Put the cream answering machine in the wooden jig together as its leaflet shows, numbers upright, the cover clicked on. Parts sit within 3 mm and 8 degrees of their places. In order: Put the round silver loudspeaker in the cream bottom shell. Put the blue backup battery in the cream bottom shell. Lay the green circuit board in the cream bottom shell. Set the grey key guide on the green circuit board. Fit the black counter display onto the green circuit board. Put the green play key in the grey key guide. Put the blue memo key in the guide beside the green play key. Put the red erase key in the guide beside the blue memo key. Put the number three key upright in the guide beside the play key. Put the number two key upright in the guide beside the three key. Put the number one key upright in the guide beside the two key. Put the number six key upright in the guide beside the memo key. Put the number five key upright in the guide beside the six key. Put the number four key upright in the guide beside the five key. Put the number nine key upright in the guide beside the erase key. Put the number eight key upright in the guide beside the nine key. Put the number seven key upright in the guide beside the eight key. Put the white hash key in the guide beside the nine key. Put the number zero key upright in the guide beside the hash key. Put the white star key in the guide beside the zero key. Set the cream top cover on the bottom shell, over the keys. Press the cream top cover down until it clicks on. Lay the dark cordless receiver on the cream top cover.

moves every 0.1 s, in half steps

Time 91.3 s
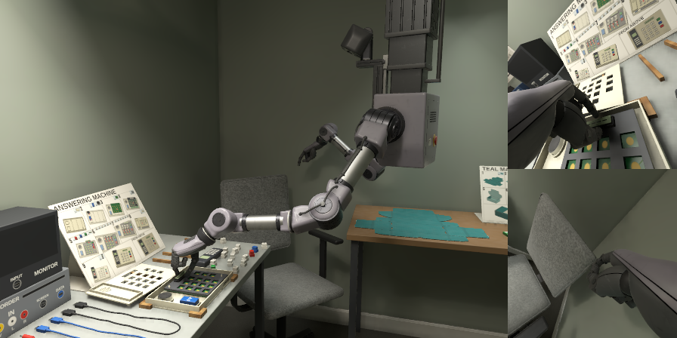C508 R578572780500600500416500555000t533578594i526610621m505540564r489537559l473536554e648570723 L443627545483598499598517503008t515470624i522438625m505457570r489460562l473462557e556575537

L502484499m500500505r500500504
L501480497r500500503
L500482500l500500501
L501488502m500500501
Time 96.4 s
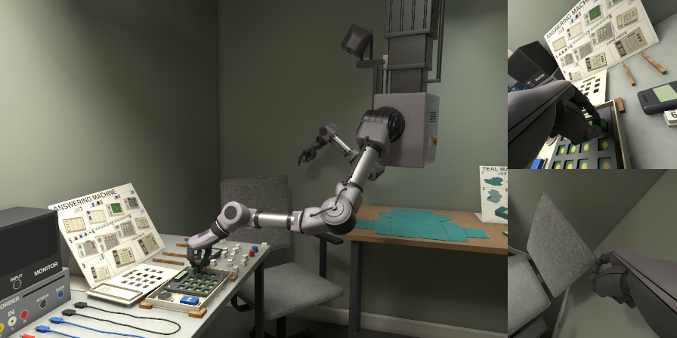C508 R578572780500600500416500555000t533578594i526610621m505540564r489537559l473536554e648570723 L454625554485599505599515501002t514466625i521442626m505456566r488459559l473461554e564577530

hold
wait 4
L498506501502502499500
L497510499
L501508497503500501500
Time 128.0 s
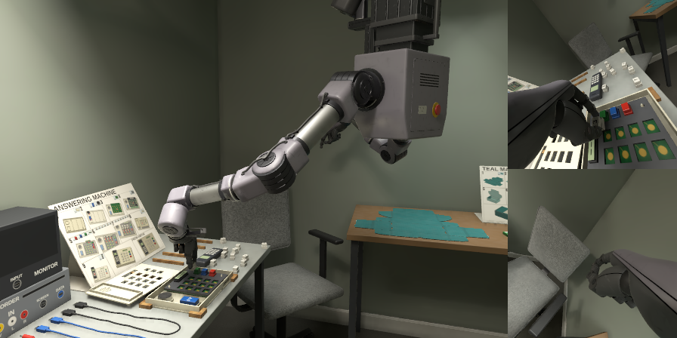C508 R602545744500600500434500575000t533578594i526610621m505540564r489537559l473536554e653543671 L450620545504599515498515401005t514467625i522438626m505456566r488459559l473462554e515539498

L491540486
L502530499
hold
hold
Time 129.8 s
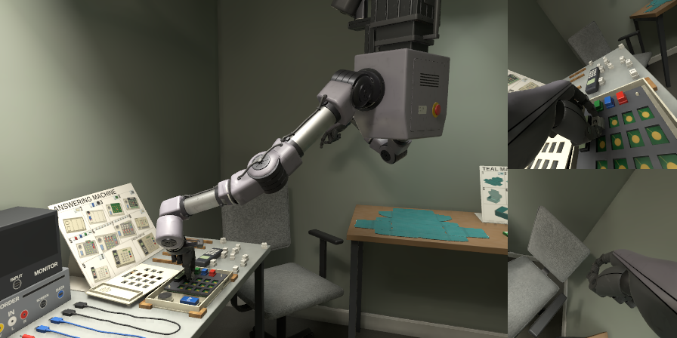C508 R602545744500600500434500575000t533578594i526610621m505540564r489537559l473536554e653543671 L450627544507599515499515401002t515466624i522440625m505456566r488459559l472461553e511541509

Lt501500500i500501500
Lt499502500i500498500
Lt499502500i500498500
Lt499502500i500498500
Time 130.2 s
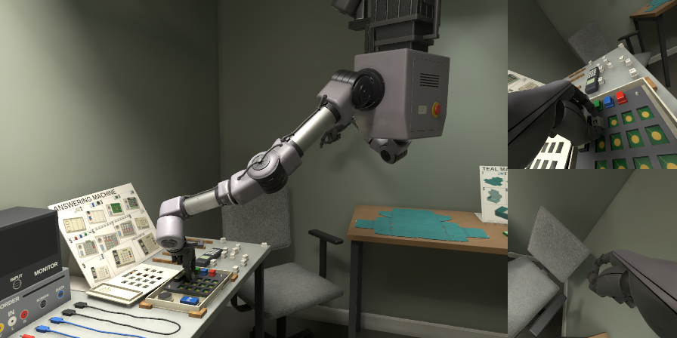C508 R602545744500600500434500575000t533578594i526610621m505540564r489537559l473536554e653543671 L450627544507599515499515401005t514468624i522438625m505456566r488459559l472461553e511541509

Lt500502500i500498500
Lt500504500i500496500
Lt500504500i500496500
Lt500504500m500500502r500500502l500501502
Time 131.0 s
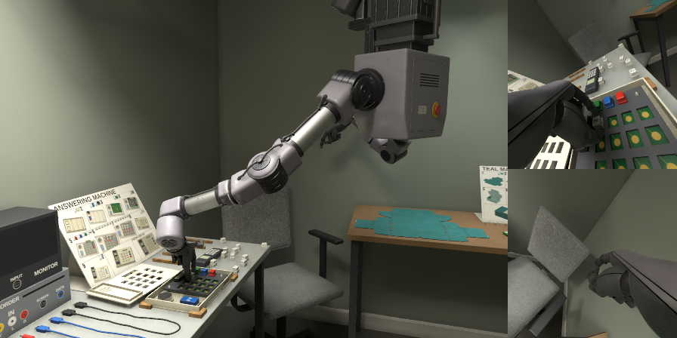C508 R602545744500600500434500575000t533578594i526610621m505540564r489537559l473536554e653543671 L450626544507599515499515401013t515473624i522433626m505457572r489460564l473462558e512541508

L497480499m500500502
L497480499l500500501
L500488500
hold
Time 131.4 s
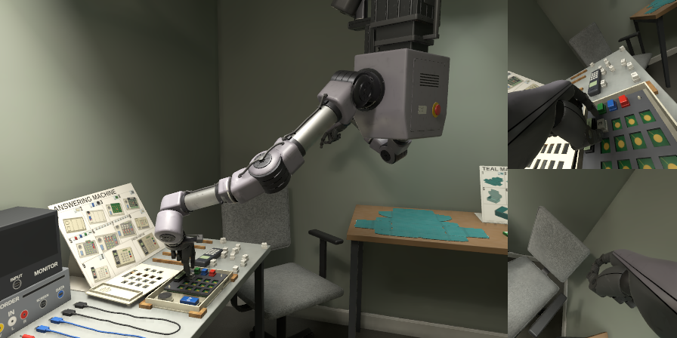C508 R602545744500600500434500575000t533578594i526610621m505540564r489537559l473536554e653543671 L450623543506599515499515401013t515473624i522434626m505457574r489460566l473462559e513540504

hold
hold
hold
L503488520500494500500
L508478546498486501500
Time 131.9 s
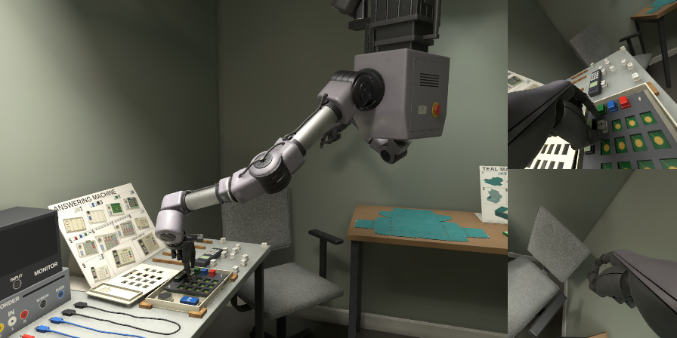C508 R602545744500600500434500575000t533578594i526610621m505540564r489537559l473536554e653543671 L450622545506599515501515401013t515473624i522434626m505457574r489460566l473462559e513540502

L516482575496476501500
L521494596496470501500
L523500606496468501500
L522500609496466501500
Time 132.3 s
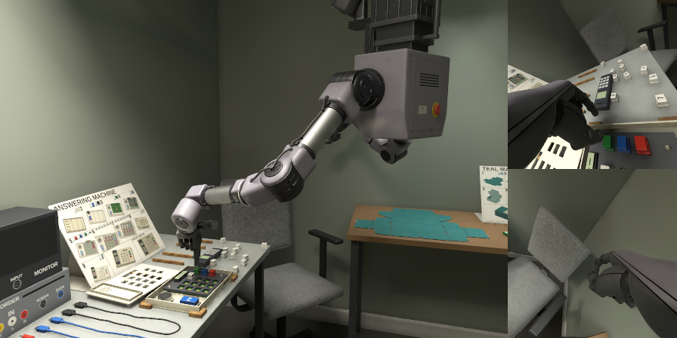C508 R602545744500600500434500575000t533578594i526610621m505540564r489537559l473536554e653543671 L454620563503599512520512403013t515473624i522434626m505457574r489460566l473462559e522546499

L520500610496464501500
L519500608496464501500
L518498606496466501500
L519500608494466502500
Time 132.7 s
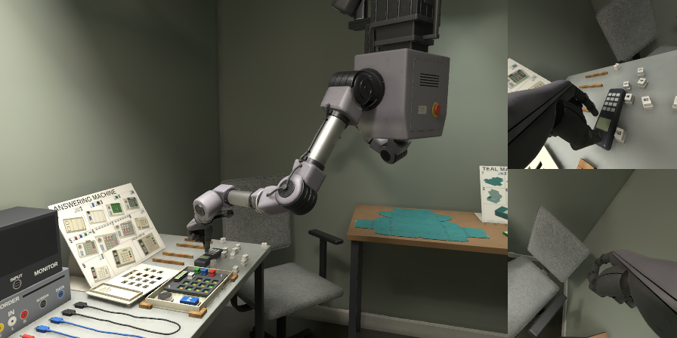C508 R602545744500600500434500575000t533578594i526610621m505540564r489537559l473536554e653543671 L458619586501599510544509411013t515473624i522434626m505457574r489460566l473462559e532558514

L519500608494466502500
L519502608494466500500
L518502606494466500500
L518502606494466500500
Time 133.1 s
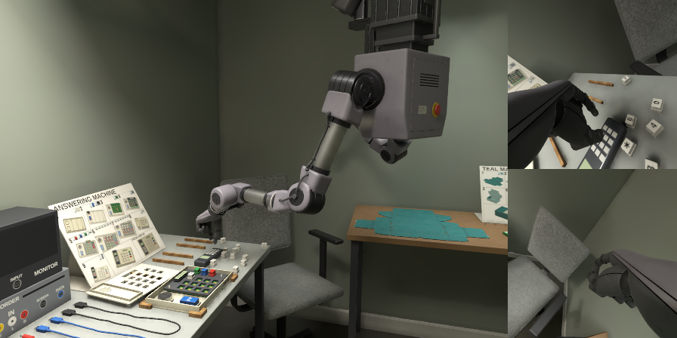C508 R602545744500600500434500575000t533578594i526610621m505540564r489537559l473536554e653543671 L461619608499600507566506425013t515473624i522434626m505457574r489460566l473462559e542565539

L521502607493466498500
L521502607493468498500
L520502610495468498500
L520506603495468498500
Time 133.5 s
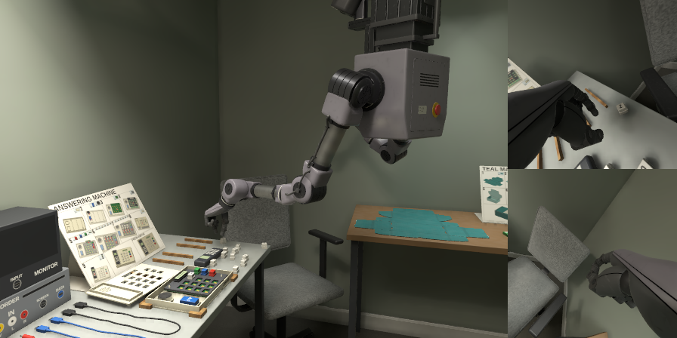C508 R602545744500600500434500575000t533578594i526610621m505540564r489537559l473536554e653543671 L465619631500600503582502443013t515473624i522434626m505457574r489460566l473462559e547561564

L515520578496476499500
L511532549496486501500
L505524521498494501500
L503510508
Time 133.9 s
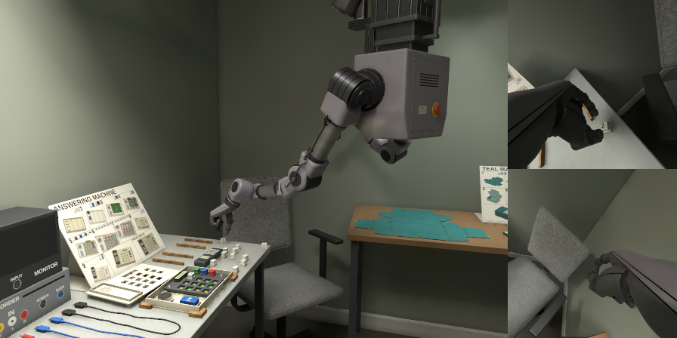C508 R602545744500600500434500575000t533578594i526610621m505540564r489537559l473536554e653543671 L468624643500600500589500454013t515473624i522434626m505457574r489460566l473462559e545554576

hold
hold
hold
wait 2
L500514500500494500500
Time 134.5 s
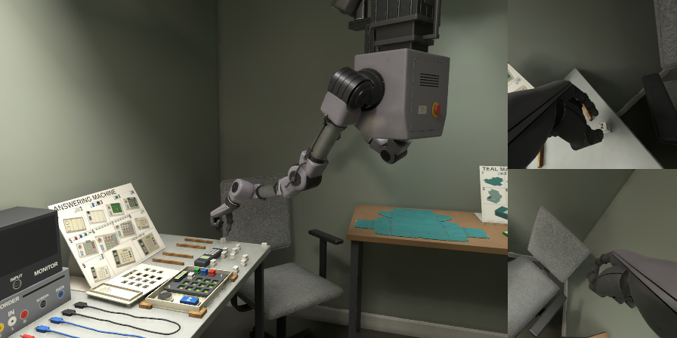C508 R602545744500600500434500575000t533578594i526610621m505540564r489537559l473536554e653543671 L468624643500600501589501454013t515473624i522434626m505457574r489460566l473462559e545554576

L499528498499490498500
L500530500
L498526501
L500516500
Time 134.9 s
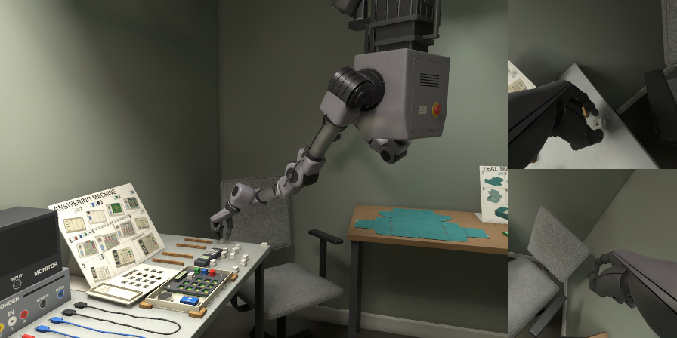C508 R602545744500600500434500575000t533578594i526610621m505540564r489537559l473536554e653543671 L468630643500600500591500458013t515473624i522434626m505457574r489460566l473462559e542552579

hold
hold
Lt500498500i500502500
Lt500495500i500505500
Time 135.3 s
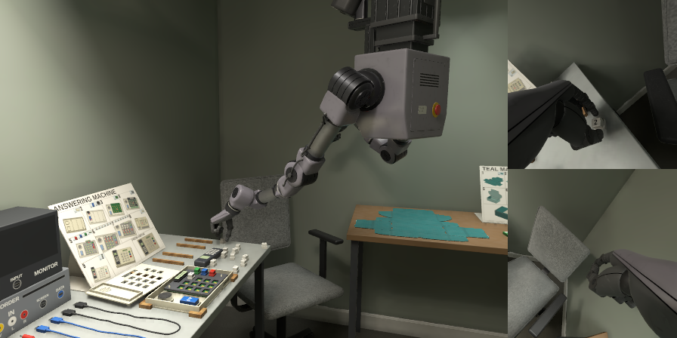C508 R602545744500600500434500575000t533578594i526610621m505540564r489537559l473536554e653543671 L468631643500600500590500457012t515472624i522435626m505457574r489460566l473462559e542552579

L500500500
Lt500496500i500505500
Lt500496500i500505500
Lt500496500i500505500
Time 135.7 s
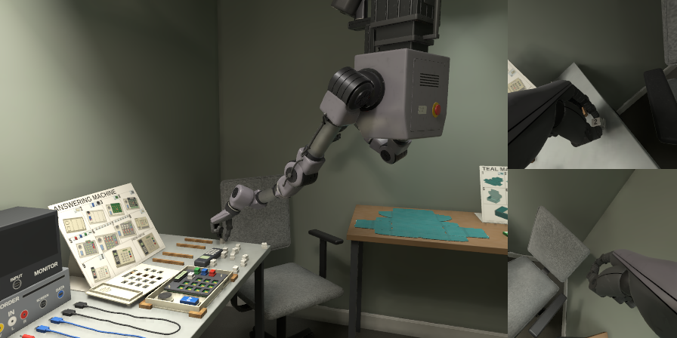C508 R602545744500600500434500575000t533578594i526610621m505540564r489537559l473536554e653543671 L468631643500600500590500457004t515468625i522440626m505457574r489460566l473462559e542552579

L500496500t500498500i500502500
L500476500t501496499i500504498m500500499l500500499
L499456498t501495498i500506497m500500497r500500497l500500497
L497440486500498500500t501493498i500508498
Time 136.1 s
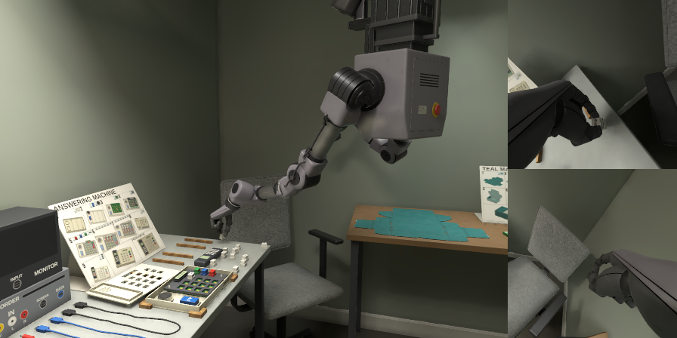C508 R602545744500600500434500575000t533578594i526610621m505540564r489537559l473536554e653543671 L467624642500600500591500458003t515467624i521441625m505457572r489460564l473462558e544553577

L495440468501496502500m500500497r500500497
L489462434501492502500m500500497r500500497l500500498
L484486406501488502500m500500497l500500498
L480498390501486504500
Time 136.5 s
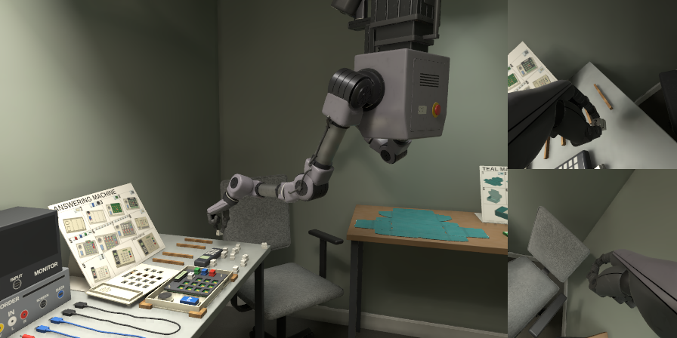C508 R602545744500600500434500575000t533578594i526610621m505540564r489537559l473536554e653543671 L465617627498600501593502464003t515467624i521442626m505456569r489460561l473462555e549561566

L480500390503486503500m500500497r500499498l500499498
L480502390503488503500
L481500392501488504500
L482500394501486504500
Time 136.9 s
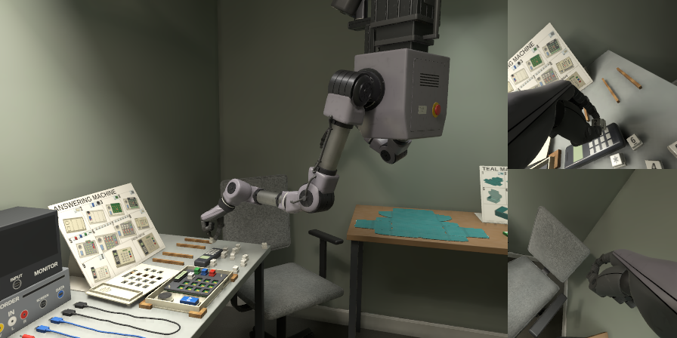C508 R602545744500600500434500575000t533578594i526610621m505540564r489537559l473536554e653543671 L461617604495600503596505473003t515467624i521442626m505456566r488459559l473461554e550566547

L480500390501486504500
L480502388501488504500
L481500392503488503500
L481500392503486503500
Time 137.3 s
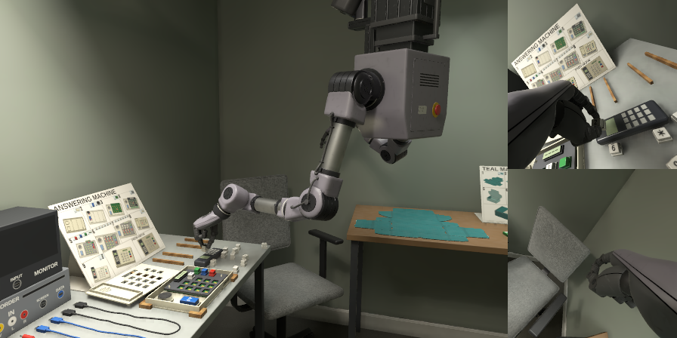C508 R602545744500600500434500575000t533578594i526610621m505540564r489537559l473536554e653543671 L456617580492600505598508482003t515467624i521442626m505456566r488459559l473461554e549567526

L481500392501486504500
L481500392501486504500
L481500392501488504500
L482500394502488506500
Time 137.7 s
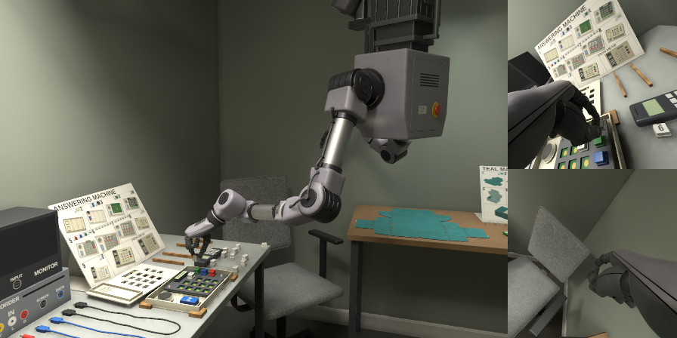C508 R602545744500600500434500575000t533578594i526610621m505540564r489537559l473536554e653543671 L452617557489599505599511492003t515467624i521442626m505456566r488459559l473461554e546561505

L482502394502488506500
L482508396499488504500
L484516408499488504500
L491532444501492502500
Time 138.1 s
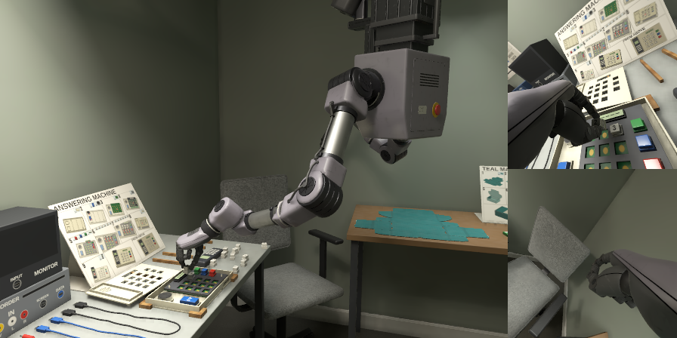C508 R602545744500600500434500575000t533578594i526610621m505540564r489537559l473536554e653543671 L449620537485599505599515501003t515467624i521442626m505456566r488459559l473461554e543552489

L496542478
L500530500
hold
hold
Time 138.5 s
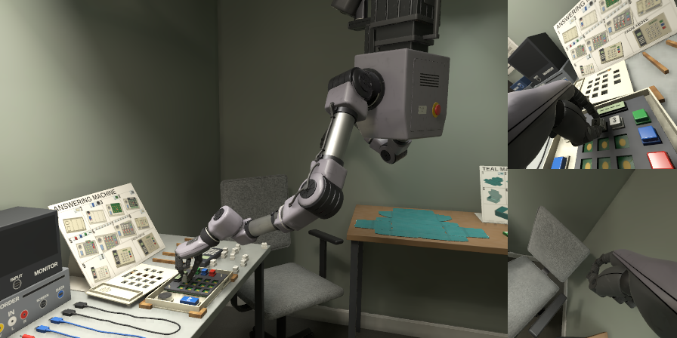C508 R602545744500600500434500575000t533578594i526610621m505540564r489537559l473536554e653543671 L448625536486599505599514501003t515467624i521442626m505456566r488459559l473461554e544554491

hold
hold
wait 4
L500502500
L500504500498500501500
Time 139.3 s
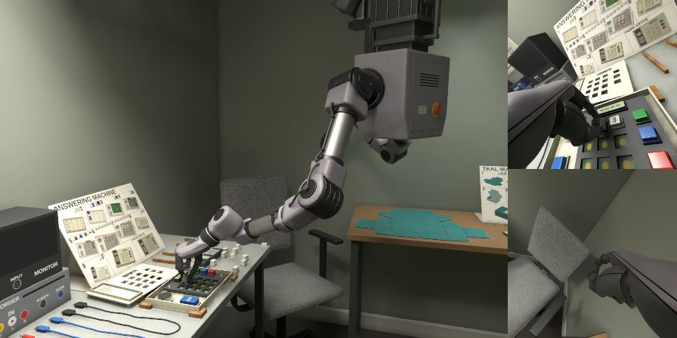C508 R602545744500600500434500575000t533578594i526610621m505540564r489537559l473536554e653543671 L448625536485599505599514501003t515467624i521442626m505456566r488459559l473461554e544554491

L501506502
L503506501
L502504499
L503504497
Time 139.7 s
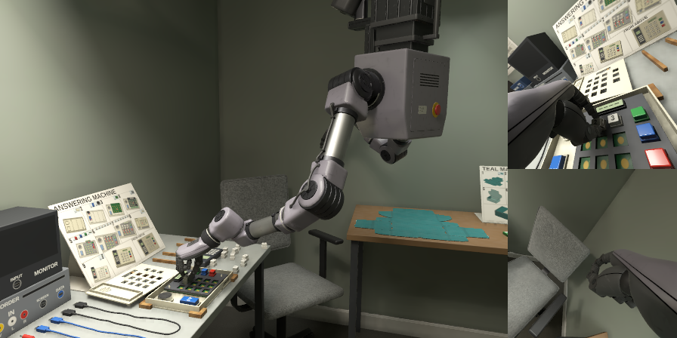C508 R602545744500600500434500575000t533578594i526610621m505540564r489537559l473536554e653543671 L449626536485599504599515501001t515466624i521443626m505456566r488459559l473461554e545555492

L501504497
L500504500t501496499i499505498
L500504500t500499500i500501500
Lt500501500i500499500
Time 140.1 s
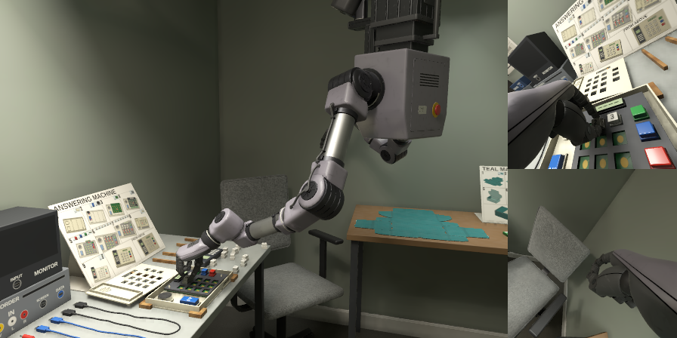C508 R602545744500600500434500575000t533578594i526610621m505540564r489537559l473536554e653543671 L449627536485599504599515501002t515466624i521442626m505456566r488459559l473461554e545555492

Lt500501500i500499500
Lt500501500
Lt500501500i500499500
Lt500503500i500498500
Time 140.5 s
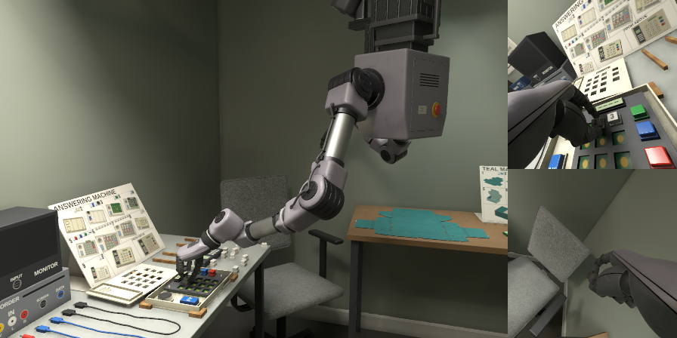C508 R602545744500600500434500575000t533578594i526610621m505540564r489537559l473536554e653543671 L449627536485599504599515501005t514468624i522440626m505456566r488459559l473461554e545555492

Lt501506499i501494499m500500502r500501502l500500502
Lt501505500m500500505r500501504l500501504
Lt500502500i500496499m500500506r500501505l500501504
L500498500i500499500m500500505r500500504l500501504
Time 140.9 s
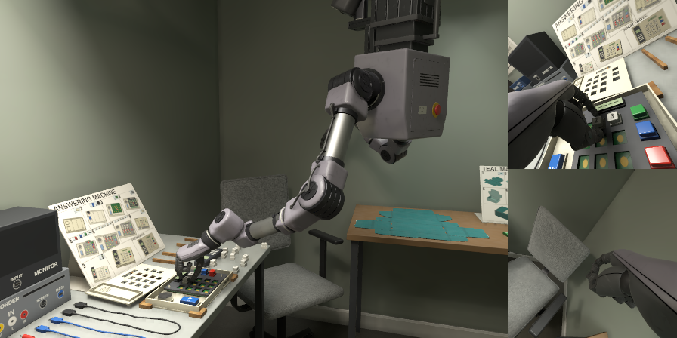C508 R602545744500600500434500575000t533578594i526610621m505540564r489537559l473536554e653543671 L449627536485599504599515501012t515473624i522435625m505457571r489460564l473462557e545555492

L500492500t500499500m500500503r500500503
L502484499m500500502
L502480499i500501500
L502482499
